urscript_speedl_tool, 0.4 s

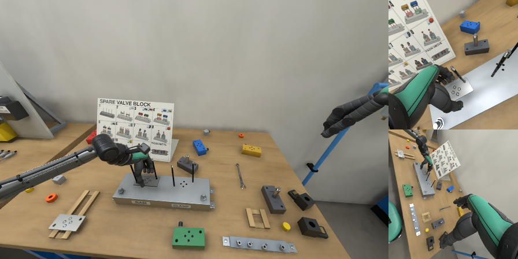R 298 147 170, 0 100 0, -60 0 80, 96, tips 15 -12 123, 21 106 124, 4 106 125, -13 107 122, -28 104 102. L -184 461 344, 18 96 -22, -11 -20 -97, 61, tips 15 -9 124, 20 -85 126, 4 -85 126, -12 -85 122, -28 -88 109. Base. Camera 539, 1 56 83, 100 -1 0

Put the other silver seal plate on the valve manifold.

speedl(in_tool([0.000, 0.000, 0.000, 0.00, 0.00, 0.00]), a=5) # right
rq_move(0) # right
set_thumb([0.000, 0.000, 0.000]) # right
set_index([0.000, 0.000, 0.000]) # right
set_middle([0.000, 0.000, 0.000]) # right
set_ring([0.000, 0.000, 0.000]) # right
set_little([0.000, 0.000, 0.000]) # right
speedl(in_tool([0.037, 0.043, -0.195, -0.01, 0.00, 0.02]), a=5) # left
rq_move(92) # left
set_thumb([0.000, 0.000, 0.000]) # left
set_index([0.000, 0.000, 0.000]) # left
set_middle([0.000, 0.000, 0.000]) # left
set_ring([0.000, 0.000, 0.000]) # left
set_little([0.000, 0.000, 0.000]) # left
set_base([0.000, 0.000, 0.000])
